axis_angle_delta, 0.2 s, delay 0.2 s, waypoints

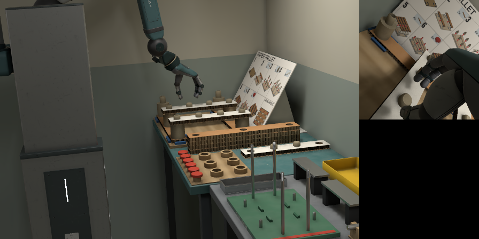R 148 -487 130, 3 -1 -100, 12 -99 2, 47, tips 16 16 124, 22 78 125, 4 78 125. Base. Camera -1831 -124 563, 95 -16 -25, -18 -98 -6

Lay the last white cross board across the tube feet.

position: 0.0 0.0 -0.1; gripper: 4.7; thumb: 0.0 -0.1 0.0; index: 0.0 0.0 0.0; middle: 0.0 0.0 0.0
